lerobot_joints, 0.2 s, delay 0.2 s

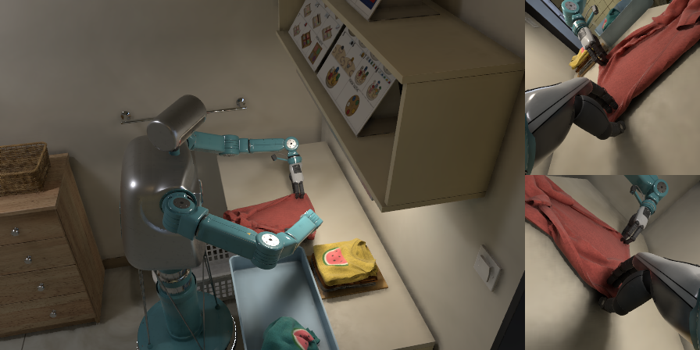R joints 82 33 -94 79 107 -40 -44, 546 -78 16, 2 8 -100, 24 97 8, 32, tips 16 24 123, 21 69 124, 4 73 125. L joints 61 27 -40 57 86 -80 -75, 581 190 16, 1 -9 -100, -7 99 -9, 29, tips 16 -27 123, 21 -69 125, 4 -72 124. Torso joints 263. Base. Camera 150 -1435 1378, 14 79 -60, 98 -19 -3
{"right_j1.pos": 82.4, "right_j2.pos": 32.8, "right_j3.pos": -93.7, "right_j4.pos": 79.4, "right_j5.pos": 106.5, "right_j6.pos": -40.3, "right_j7.pos": -43.7, "right_grip.pos": 33, "right_thumb_x.pos": 15.8, "right_thumb_y.pos": 24.5, "right_thumb_z.pos": 123.3, "right_index_x.pos": 21.2, "right_index_y.pos": 69.2, "right_index_z.pos": 124.3, "right_middle_x.pos": 3.9, "right_middle_y.pos": 73.0, "right_middle_z.pos": 124.6, "left_j1.pos": 61.4, "left_j2.pos": 26.6, "left_j3.pos": -40.4, "left_j4.pos": 56.9, "left_j5.pos": 86.2, "left_j6.pos": -80.1, "left_j7.pos": -74.6, "left_grip.pos": 30, "left_thumb_x.pos": 15.6, "left_thumb_y.pos": -26.5, "left_thumb_z.pos": 123.2, "left_index_x.pos": 21.1, "left_index_y.pos": -68.6, "left_index_z.pos": 124.5, "left_middle_x.pos": 4.1, "left_middle_y.pos": -71.5, "left_middle_z.pos": 124.4, "t1.pos": 262.6, "forward.pos": 0.0, "left.pos": 0.0, "turn_left.pos": 0.0}

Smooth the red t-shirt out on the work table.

{"right_j1.pos": 82.0, "right_j2.pos": 32.7, "right_j3.pos": -93.6, "right_j4.pos": 79.1, "right_j5.pos": 106.7, "right_j6.pos": -40.1, "right_j7.pos": -44.2, "right_grip.pos": 18, "right_thumb_x.pos": 15.5, "right_thumb_y.pos": 32.3, "right_thumb_z.pos": 122.5, "right_index_x.pos": 20.4, "right_index_y.pos": 63.4, "right_index_z.pos": 124.3, "right_middle_x.pos": 3.9, "right_middle_y.pos": 67.5, "right_middle_z.pos": 123.6, "left_j1.pos": 61.2, "left_j2.pos": 26.4, "left_j3.pos": -40.3, "left_j4.pos": 56.3, "left_j5.pos": 86.3, "left_j6.pos": -79.9, "left_j7.pos": -75.1, "left_grip.pos": 36, "left_thumb_x.pos": 14.7, "left_thumb_y.pos": -21.7, "left_thumb_z.pos": 124.7, "left_index_x.pos": 21.1, "left_index_y.pos": -71.9, "left_index_z.pos": 125.3, "left_middle_x.pos": 4.1, "left_middle_y.pos": -71.5, "left_middle_z.pos": 125.3, "t1.pos": 262.4, "forward.pos": 0.0, "left.pos": 0.0, "turn_left.pos": 0.0}
